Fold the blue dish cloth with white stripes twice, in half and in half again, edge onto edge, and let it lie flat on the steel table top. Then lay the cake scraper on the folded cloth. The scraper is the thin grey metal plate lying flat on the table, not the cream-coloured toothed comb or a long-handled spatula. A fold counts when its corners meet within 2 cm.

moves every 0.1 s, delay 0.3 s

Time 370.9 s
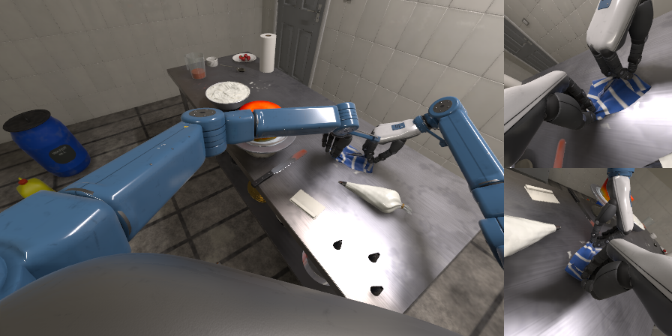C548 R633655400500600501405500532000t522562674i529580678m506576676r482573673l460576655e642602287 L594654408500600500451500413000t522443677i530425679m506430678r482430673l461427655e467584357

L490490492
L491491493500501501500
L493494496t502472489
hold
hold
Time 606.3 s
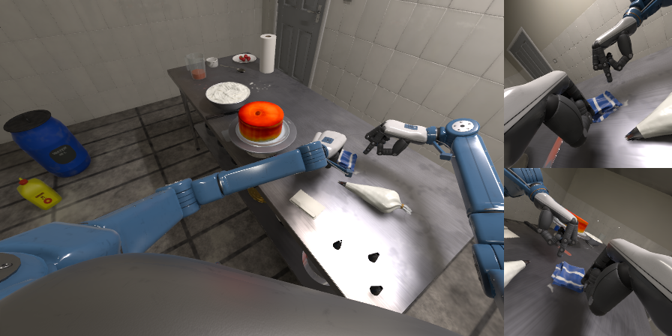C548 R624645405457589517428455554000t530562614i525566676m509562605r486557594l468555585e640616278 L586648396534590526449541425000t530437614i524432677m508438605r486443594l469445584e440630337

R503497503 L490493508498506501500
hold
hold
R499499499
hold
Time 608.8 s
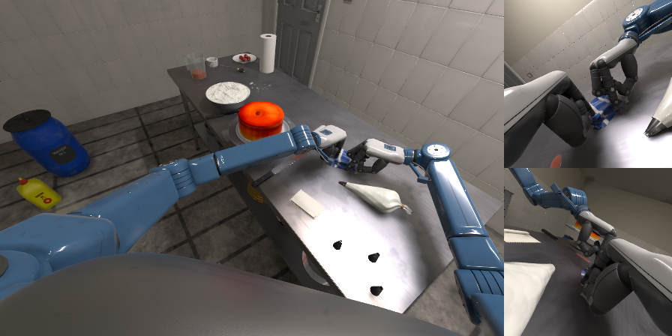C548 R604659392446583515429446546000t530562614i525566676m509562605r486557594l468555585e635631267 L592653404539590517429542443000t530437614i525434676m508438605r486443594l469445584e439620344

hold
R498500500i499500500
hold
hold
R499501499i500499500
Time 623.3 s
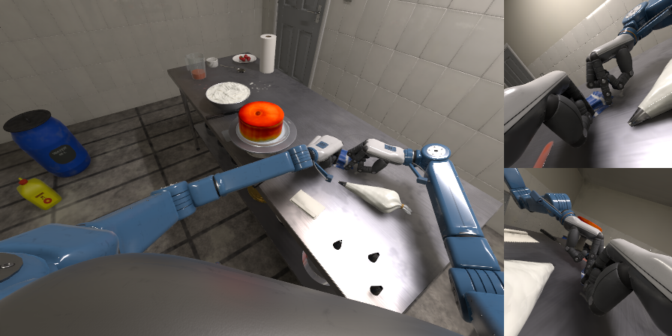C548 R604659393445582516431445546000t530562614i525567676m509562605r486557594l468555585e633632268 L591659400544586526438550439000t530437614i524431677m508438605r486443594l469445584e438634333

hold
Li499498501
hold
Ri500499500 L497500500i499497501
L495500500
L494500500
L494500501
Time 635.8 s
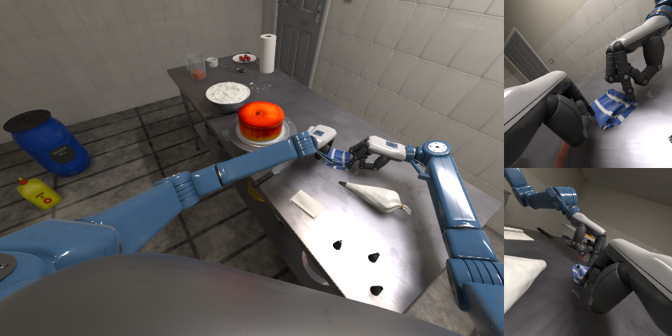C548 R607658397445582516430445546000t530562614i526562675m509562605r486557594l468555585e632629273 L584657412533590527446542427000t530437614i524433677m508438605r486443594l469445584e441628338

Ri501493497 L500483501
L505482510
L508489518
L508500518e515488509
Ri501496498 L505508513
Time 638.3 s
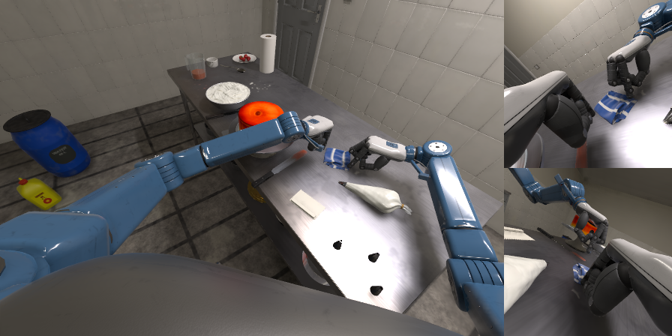C548 R607658397445582516430445546000t530561614i525563675m509562605r486557594l468555585e632629273 L577645410533593517432536436000t530438614i525435676m508438605r486443594l469445584e430615347

R507475501i500502501
R515473507499501498500
R523475514498502495500i499502501 L498499499
R530480521497503492500i499504501
R532486525497505490500
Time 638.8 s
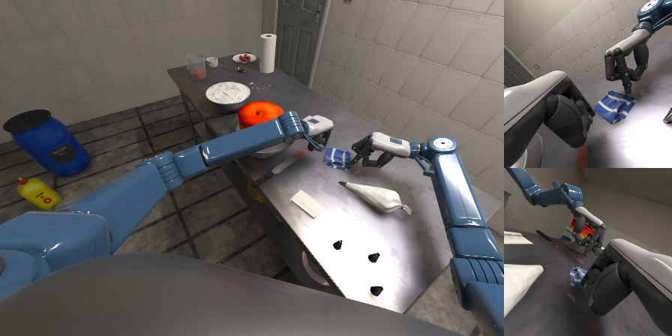C548 R609652397445582516430445546000t530561614i525563675m509562605r486557594l468555585e634628273 L577645409533593517432536436000t530438614i525435676m508438605r486443594l469445584e429615347

R528491523497505491500i500502501
R521493517498504492500
R510496508i499503501
R502497502
hold
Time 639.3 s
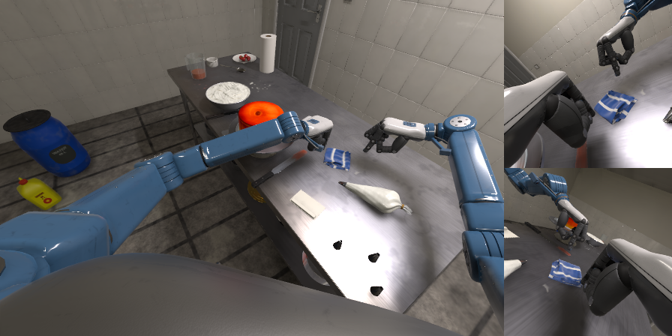C548 R625644407456589514427456553000t530562614i525565676m509562605r486557594l468555585e637613284 L577646409533593517432536436000t530438614i525435676m508438605r486443594l469445584e429615347

hold
hold
Lt500499507i499493502m500500506r500500501
Lt497511541i497464507m499498527r500503518l501503508
Lt493544561i501433505m498469558r498486554l500500537
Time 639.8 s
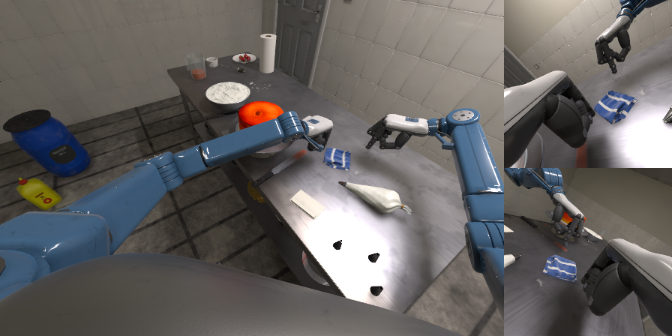C548 R628644410461591514426459554000t530562614i524568677m509562605r486557594l468555585e637610287 L577645409533593517432536436000t530438614i525435676m508438605r486443594l469445584e429615347

Lt492570547i503436500m498423561r496434574l496465565
Lt496559518i503461496r497411553l490423554
L499498499t499533499i503487497m500459509r499429517l493414516
Lt500512498i504488497m500481500r501476499l497449493
Lt499505499m500487500r500491498l500481492
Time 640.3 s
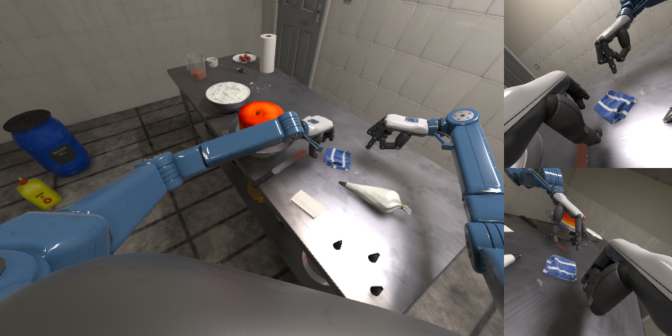C548 R628644410461591514426459554000t530562614i524568677m509562605r486557594l468555585e637610286 L577646409533593517432536436098t522495678i526367681m506383676r482401669l465426646e429615347

Lr500495499l500495497
Li500499500l500497498
L498497499500500501500t500497501i500502501m500502500r500502500l500499500
L496486501499501503500t500493501i500505501m500506500r500506500l500503502
L494473502497501505500t500491501i500508501m500509500r500509500l500506504
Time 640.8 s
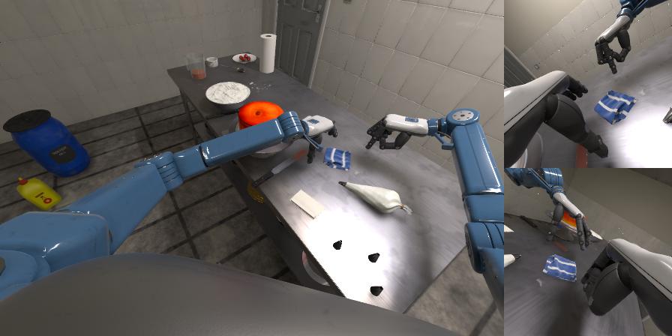C548 R628644410461591514426459554000t530562614i524568677m509562605r486557594l468555585e637610286 L577645409533593517432536436136t521515675i530351677m506351678r482351673l460354646e429615347

L490459504496501508500t500490500i500507500m500510500r500510500l500507504
L488451505495502511500t500491500i500503498m500510500r500510500l501506503
L486445507495503512500t500490500i500502498m500510500r500510500l501506503
L485445507495503511500t500490500i500504499m500510500r500510500l500507503e512450521
L483446507495503511500t500489500i500507500m500510500r500510500l500509503
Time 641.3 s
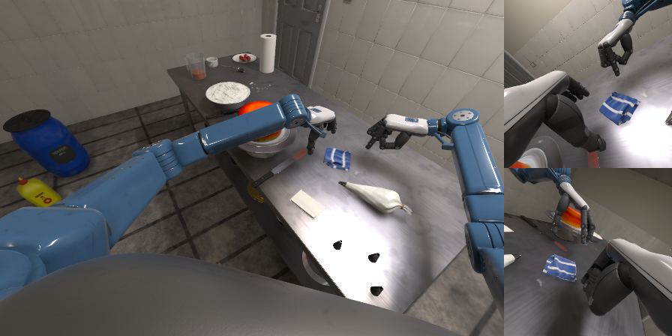C548 R628644410461591514426459554000t530562614i524568677m509562605r486557594l468555585e637610286 L573634410525596512429527435119t521503677i530364680m506362678r483363673l460360650e430607351

L481447509495504510500t500489500i500510500m500510500r500510500l500508503
L477450511496505509500t500489500i500510500m500510500r500510500l500507502
L470456515497505508500t500490500i500510500m500510500r500510500l500508501
L461468520498504506500t500490500i500510500m500511500r500510500l500510500
L453481525498504503500t500498500i500510500m500505500r500505500l500509499
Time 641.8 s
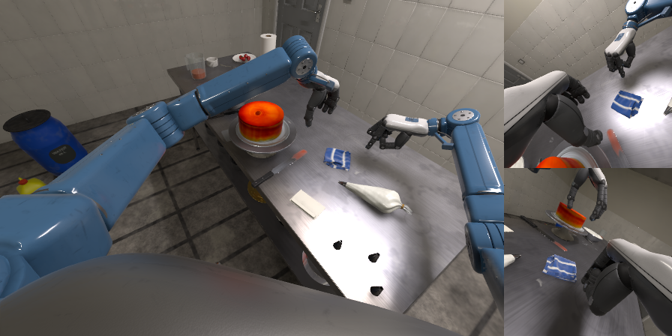C548 R628643410461591514426459554000t530562614i524568677m509562605r486557594l468555585e637610286 L564607415507600503421507439088t521486677i530375678m506379678r483380673l461373655e434583361

L448492527499503501500t500498500i500510500m500505500r500504500l500503500e475494499
L447497527499503500500t500498500i500505500l500503500e472497497
L448499527500503500500t500497500i500503500l500504500
L448499527500503500500t501495499i500504499m500502499
L448499527500503500500t501500500i500501500m499500500l500501500
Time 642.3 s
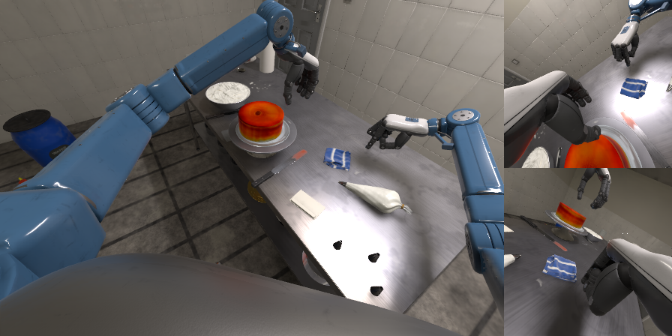C548 R628644410461591514426459554000t530562614i524568677m509562605r486557594l468555585e638610286 L542596427500600500417500444064t521477677i530391678m506392678r483391673l461385655e426572362

L448498527500503500500t500501500
L449499526500503501500t499501500m500499500
L448499527500503501500l500501500e489495498
L448499527500503500500e489493498
L448498527500502500500
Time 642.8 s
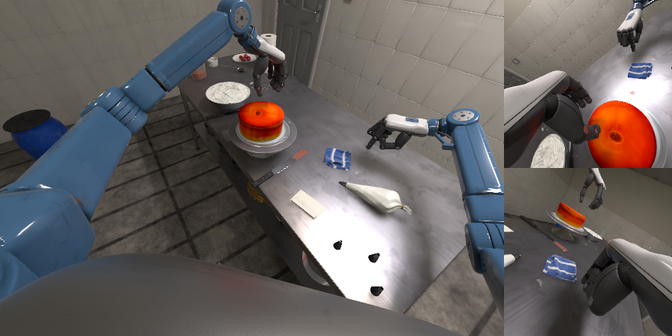C548 R628644410461591514426459554000t530562614i524568677m509562605r486557594l468555585e638610286 L515596441500600500413500450060t522474676i530393678m505393678r483392673l461389655e411572360

L450502526500502500500
L454509524500503501500
L462522520500503501500
L471532515
L480541510501502501500
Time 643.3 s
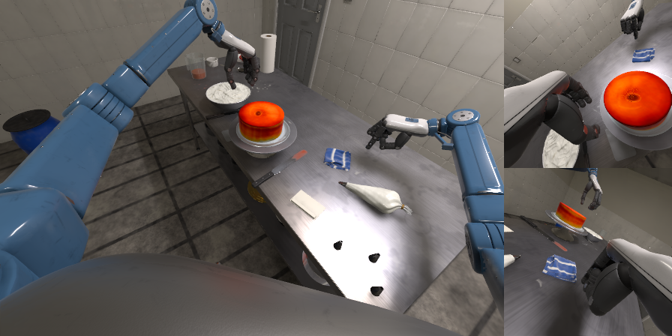C548 R628644410461591514426460554000t530562614i524568677m509562605r486557594l468555585e638610286 L489597456500600500411500455060t521474676i530393678m506393678r483392673l461389655e404570358

L486543508
L488544506501502500500e507514500
L489542506
L490535504500501500500
L493526502
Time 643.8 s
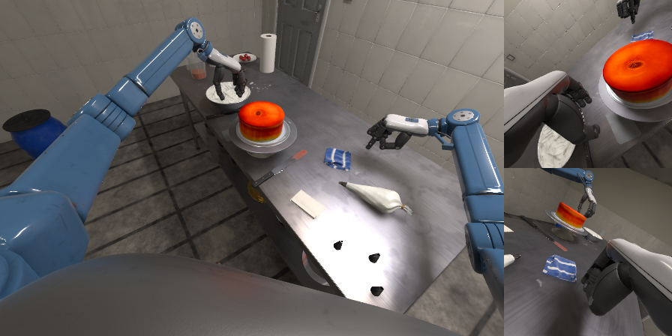C548 R628644410461591514426460554000t530562614i524568677m509562605r486557594l468555585e638610286 L477616463500600500409500459060t521474676i530393678m506393678r483392673l461389655e403576357

L496513501
hold
hold
hold
hold
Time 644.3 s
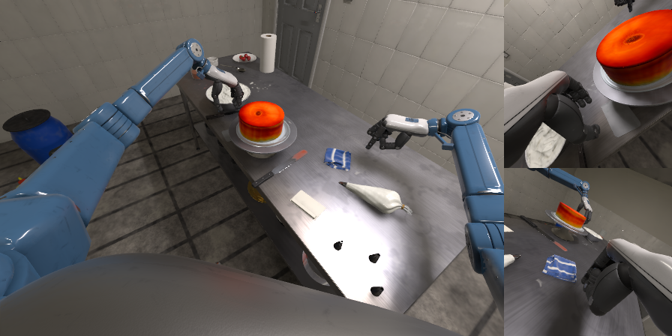C548 R628644409461591514426460554000t530562614i524568677m509562605r486557594l468555585e638610286 L473631466500600499408500460060t521474676i530393678m506393678r483392673l461389655e404581356

hold
L499504497501497500500t500497500i500504499m500503500r500504500l500503500
L497509494501493499500t500494500i500508499m500506500r500507500l500507500
L495514492501490499500t500491500i500510500m500509500r500510500l500510500
L494516492501489498500t500490500i500510500m500510500r500510500l500510500
L495518492502488498500t500491500i500510500m500511500r500510500l500510500
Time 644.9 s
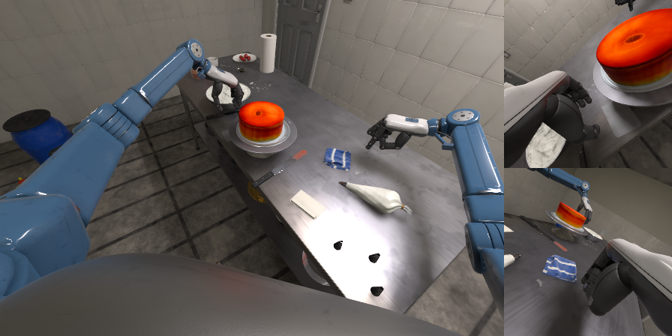C548 R628644410461591514426460554000t530562614i524568677m509562605r486557594l468555585e638610286 L473631466500600500409500459059t521473676i530394678m506393678r483393673l461390655e403582355

L495518492502488498500t500491500i500509500m500510500r500505500l501505500
L497518491501489498500t500492500i500504500m500504500r500505500l501506500
L497519491501490498500t500498500i500503500m500503500r500504500
L498521492501492499500t500498500
L500522492501494499500t501496499i500503500e497510494
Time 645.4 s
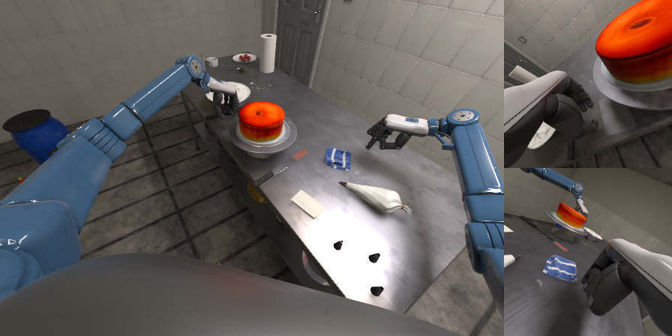C548 R628644410461591514426459554000t530562614i524568677m509562605r486557594l468555585e638610286 L471640462502600502419503441028t521459676i530410678m506410678r483408673l461405655e392590348

L502521493t500500501i501500500
L502518494t500499500i500501500
L501515497t501492498i500504499m500503499
L501513498t500499500i500499500m500501500
L500507498
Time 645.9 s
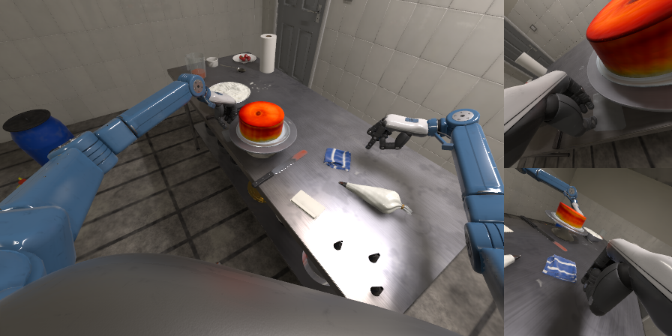C548 R628644410461591514426460554000t530562614i524568677m509562605r486557594l468555585e638610286 L471652459504600504428505431019t522454676i530414678m506412678r483412673l461409655e387596343

Lm500499501
Lt500502500
Lt500501500
hold
L500499499500499500500
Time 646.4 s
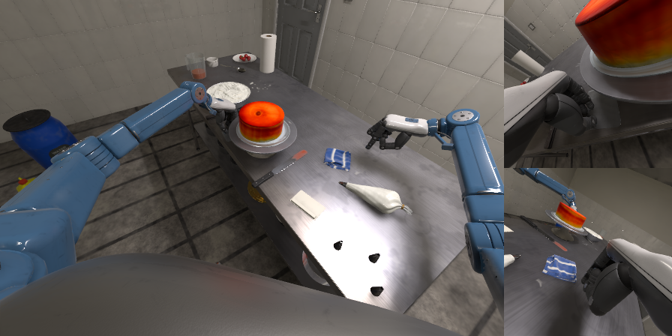C548 R628644410461591514426460554000t530562614i524568677m509562605r486557594l468555585e638610286 L471658458504600504428505431019t522453677i530413678m506414678r483412673l461409655e387598342

L500500499
L500501499
L500501499
L500501499
L500502499
hold
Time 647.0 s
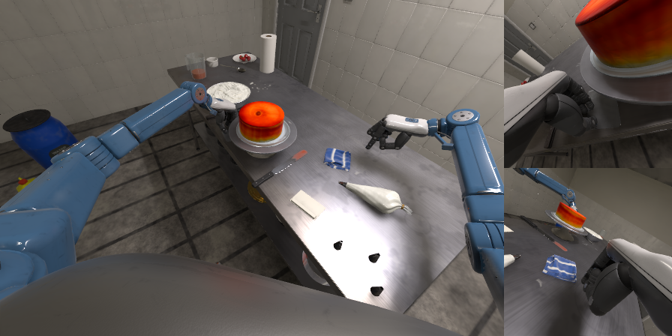C548 R628644410461591514426460554000t530562614i524568677m509562605r486557594l468555585e638610286 L471658458504600504428505430020t521454677i530413678m506413678r483412673l461409655e387598342

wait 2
L499502503
L497502510
L494502517t499500500
L493501521t498500500
L493501521
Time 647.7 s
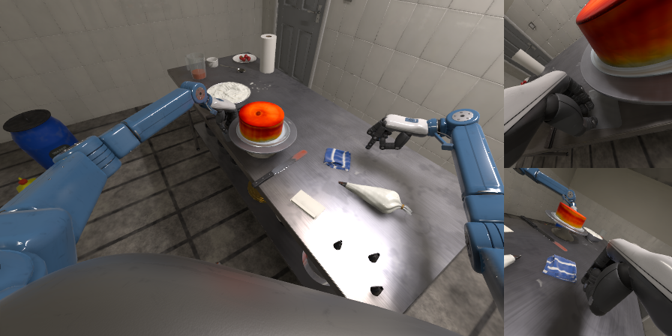C548 R628644410461591514426460554000t530562614i524568677m509562605r486557594l468555585e638610287 L471658460503600504428505430020t523454677i530413678m506413678r483412673l461409655e388598343

L494501519
L494501513t497501500
L497500505t499501500
hold
hold
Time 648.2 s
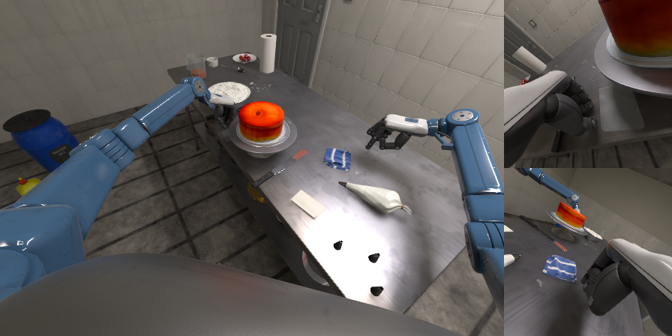C548 R628644410461591514426460554000t530562614i524568677m509562605r486557594l468555585e638610286 L468659470504600503428505430020t521454676i530413678m506413678r483412673l461409655e397596348

hold
L499493495
L497487491t500501501
L495484482
L494486475
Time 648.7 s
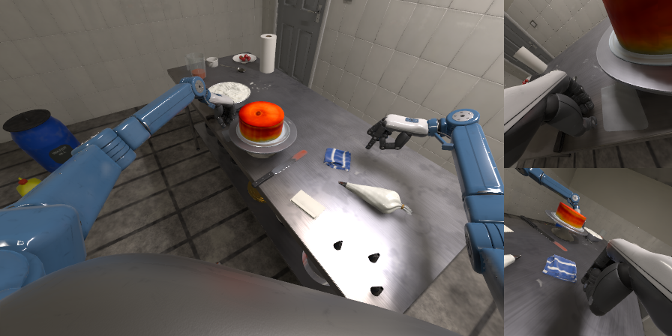C548 R628644410461591514426460554000t530562614i524568677m509562605r486557594l468555585e638610286 L468659470503600504428505430020t521454676i530413678m506413678r483412673l461409655e398596348

L495489474t500499500
L496491479
L498495487
hold
hold
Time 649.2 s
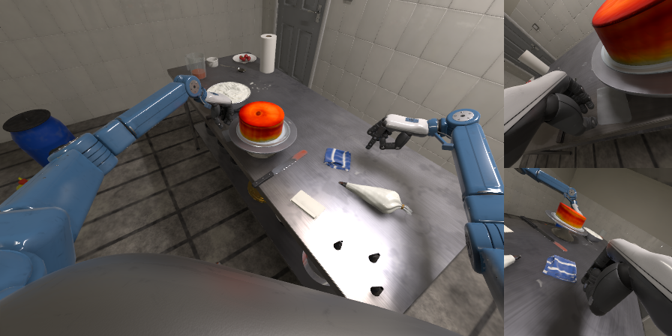C548 R628643410461591514426459554000t530562614i524568677m509562605r486557594l468555585e638610286 L466652461503600505428506430020t521454677i530413678m506413678r483412673l461409655e387596343

hold
hold
hold
hold
L500498499
hold
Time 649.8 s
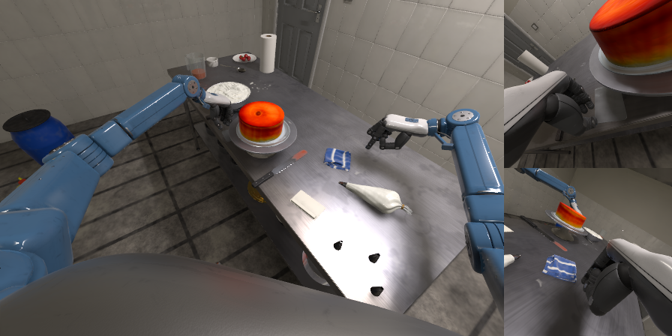C548 R628644410461591514426460554000t530562614i524568677m509562605r486557594l468555585e638610286 L465651459504600504428505430020t521454677i530413678m506413678r483412673l461409655e384596342

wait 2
Lt506498500i500494502m500498500
Lt539483495i502468503m499479506r499492502l499498500
Lt564457478i505425490m499433505r497471505l494484501
Lt560435456i506409470m500397483r495426495l488459494
Lt525427442i505434467m501410469r494401468l483439481
Lt492443452i503462470m501446466r496428467l488440469
L503495498t483463466m501479481l494464475
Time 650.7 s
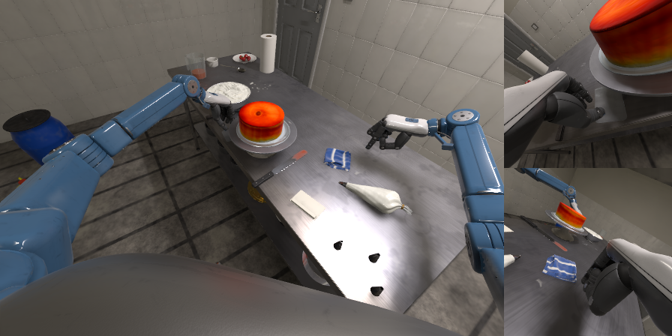C548 R628644410461591514426460554000t530562614i524568677m509562605r486557594l468555585e638610286 L465651459504600504428505430037t565435671i533371680m505381686r481399676l459404656e384596342

Lt495490488i499498498m501494494l499487488
R501498497 L504488497t501508503i490532527m499528520r501512510l500499499
R500498497 Lt495529514i485578542m499597528r503567527l504530519
L501493498t481547512i490612530m501637481r508624497l515583518
R499499498 Lt465559500i498594507m503604437r509617441l524606473
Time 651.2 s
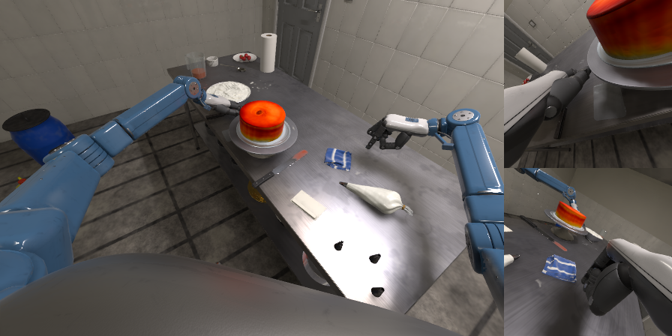C548 R628644409461591514426460554000t530562614i524568677m509562605r486557594l468555585e638610285 L465654458501600503429503430042t581356610i538299640m506286648r475300645l442329625e385596341

Lt461552492i502550495m501544435r506561425l518574440
Lt474528492m501509470l513523448
L500501499t486512493i500501500m501502491r501500488
Lt492503495i500502499r500500497
Lt498502497
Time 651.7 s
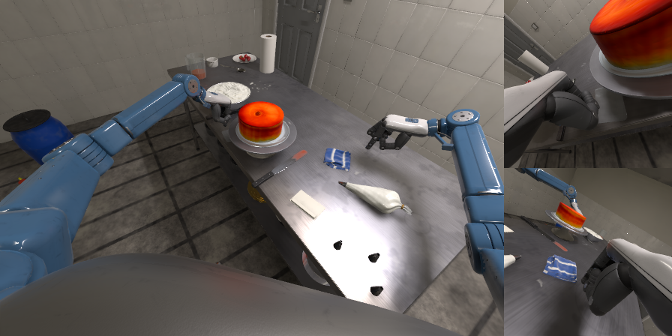C548 R628644410461591514426460554000t530562614i524568677m509562605r486557594l468555585e638610286 L465651459503600504429505430000t544424621i525431677m508436615r485443607l466444606e384596342

Lt499501498r500500499
Li500501500
L500499498501501499500i500502500
L502500498503503496500i499500500
L503500498504504493500i500499500
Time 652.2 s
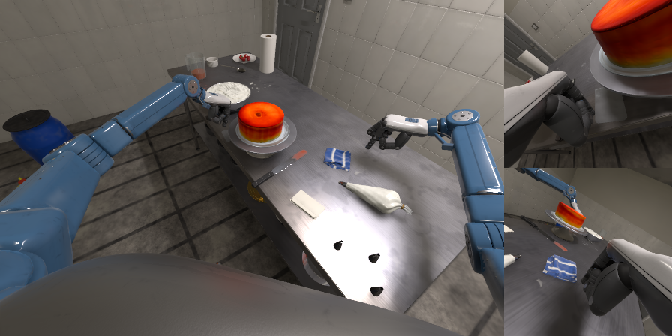C548 R628644410461591514426460554000t530562614i524568677m509562605r486557594l468555585e638610286 L465651459504600504428505430000t531437615i525432677m509438606r486443594l468445585e384596342

L503500498505504492500
L504501497505504491500
L505501497505504490500i500501500
L504501498505504490500i500500501
L504502498505505491500
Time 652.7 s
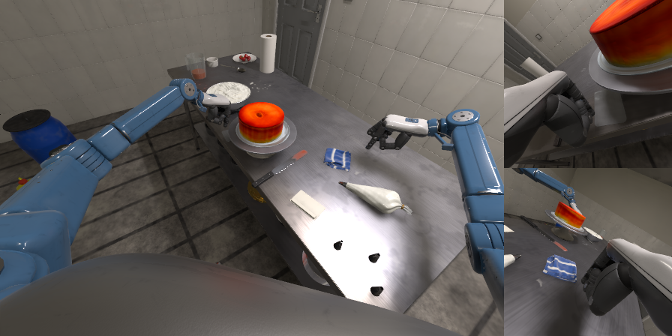C548 R628644410461591514426460554000t530562614i524568677m509562605r486557594l468555585e638610286 L467652459512599509426514435000t530437614i525432676m509438606r486443594l468445585e382599339

L505502498505505491500
L505502498505504491500
L504502498505504491500
L505502498505504491500
L505503498505504491500
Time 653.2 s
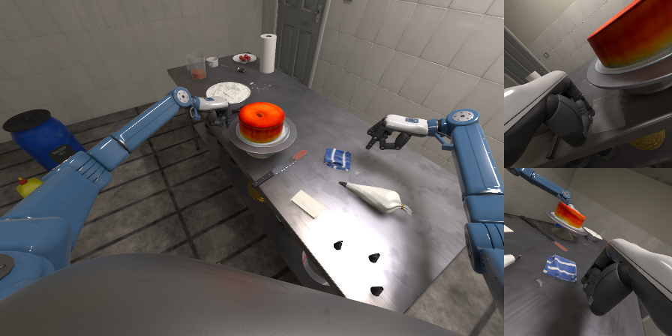C548 R628644410461591514426460554000t530562614i524568677m509562605r486557594l468555585e638610286 L470652459529594516424533443000t530437614i525433677m509438606r486443594l468445585e382606335

L505503498505504492500
L505504498504504493500
L506507498503504493500e517512501
L505510498503503495500
L505513497
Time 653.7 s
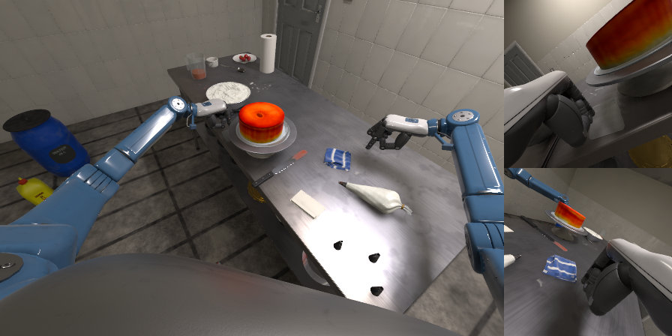C548 R628644410461591514426460554000t530562614i524568677m509562605r486557594l468555585e638610286 L473654458544587522427549452000t530437614i525433677m509438606r486443594l468445585e385615331

L503510498500500499500
L502504499
hold
hold
hold
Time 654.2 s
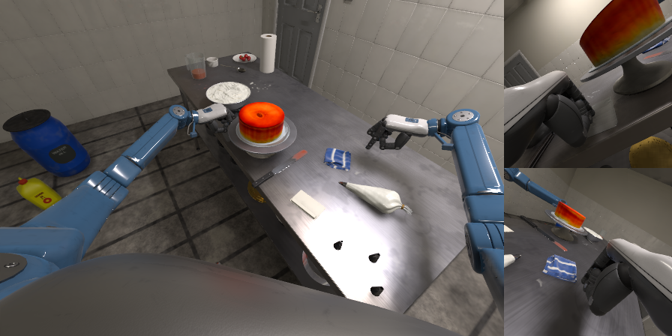C548 R628644410461591514426460554000t530562614i524568677m509562605r486557594l468555585e638610286 L476659458551583523429556457000t530437614i525433677m509438606r486443594l468445585e389620330

hold
L500500499
L500501499
L500501499
L500501499
hold
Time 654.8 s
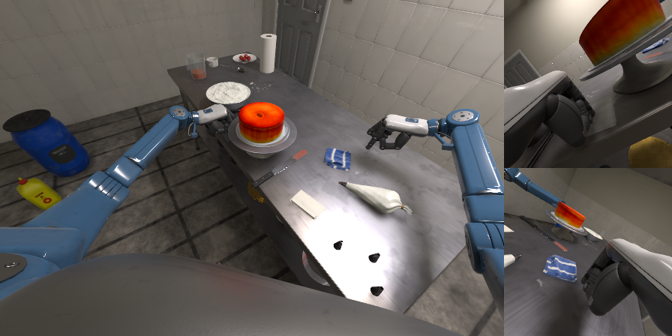C548 R628644410461591514426460554000t530562614i524568677m509562605r486557594l468555585e638610286 L477660458551583523429556457000t530437614i525433677m509438606r486443594l468445585e390621330

hold
L500501499
Li499498501
hold
L500500499
L500500501501500501500
L498500505503500502500
